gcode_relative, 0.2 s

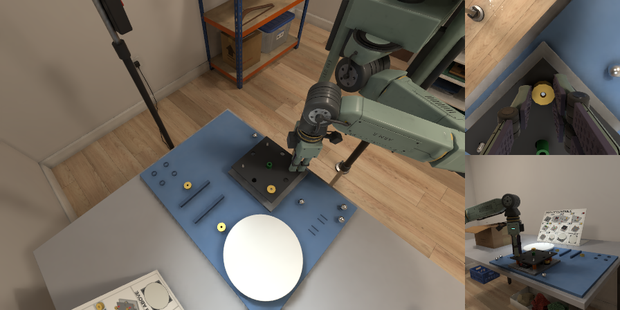R 544 29 88, 0 -1 -100, 72 70 -1, 22. Base. Camera 894 138 666, -34 -40 -85, -71 70 -4

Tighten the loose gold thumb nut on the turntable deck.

G91 G1 X0.0 Y0.0 Z0.0 A0.3 B0.0 C-0.1 S34.5
